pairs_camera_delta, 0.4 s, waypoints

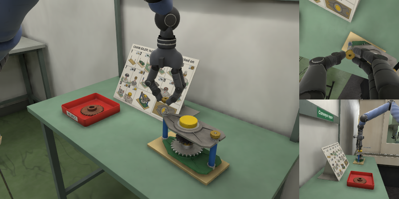R 54 -9 858, 0 90 44, 92 18 -36, 18, tips 0 -21 175, 15 20 177, -15 19 177. Base. Camera 562, 0 -90 -44

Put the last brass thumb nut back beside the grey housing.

position x=+0 y=+18 z=+6 rotation rx=-0.1 ry=-3.3 rz=-2.0 grip=-15 thumb thumb_x=+0 thumb_y=+17 thumb_z=-7 index index_x=+0 index_y=-13 index_z=-5 middle middle_x=+0 middle_y=-13 middle_z=-5 | base forward=+0 left=+0 turn_left=+0.0
